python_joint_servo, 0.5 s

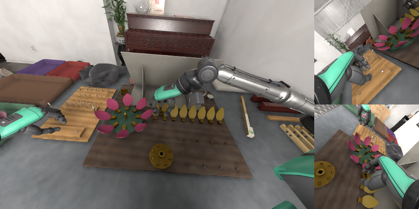R joints 76 72 -60 130 89 -62 -3, 427 -144 112, 0 0 -100, 53 85 0, 17, tips 16 31 124, 24 62 126, 6 63 125, -10 43 56, -22 41 51. L joints 55 94 -60 127 94 -13 -13, 488 238 80, 33 -25 -91, -71 56 -42, 15, tips 15 -31 125, 21 -62 126, 4 -62 126, -12 -62 122, -28 -65 109. Torso joints 184. Base. Camera 171 -27 431, 67 -25 -70, -29 -95 6
right.servo_j([1.322, 1.256, -1.052, 2.263, 1.556, -1.084, -0.055])
right.gripper.move(0.017)
right.move_thumb(0.016, 0.031, 0.124)
right.move_index(0.024, 0.062, 0.126)
right.move_middle(0.006, 0.063, 0.125)
right.move_ring(-0.010, 0.043, 0.056)
right.move_little(-0.022, 0.041, 0.051)
left.servo_j([0.959, 1.640, -1.048, 2.214, 1.635, -0.236, -0.226])
left.gripper.move(0.015)
left.move_thumb(0.015, -0.031, 0.125)
left.move_index(0.021, -0.062, 0.126)
left.move_middle(0.004, -0.062, 0.126)
left.move_ring(-0.012, -0.062, 0.122)
left.move_little(-0.028, -0.065, 0.109)
torso.move(0.184)
base.move(0.000, 0.000, 0.000)

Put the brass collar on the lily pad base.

right.servo_j([1.421, 0.999, -1.135, 2.128, 1.472, -1.138, 0.008])
right.gripper.move(0.002)
right.move_thumb(0.016, 0.042, 0.121)
right.move_index(0.022, 0.055, 0.124)
right.move_middle(0.006, 0.059, 0.123)
right.move_ring(-0.011, 0.043, 0.055)
right.move_little(-0.021, 0.041, 0.051)
left.servo_j([0.965, 1.649, -1.044, 2.222, 1.646, -0.237, -0.230])
left.move_thumb(0.015, -0.032, 0.125)
left.move_middle(0.004, -0.062, 0.125)
torso.move(0.181)
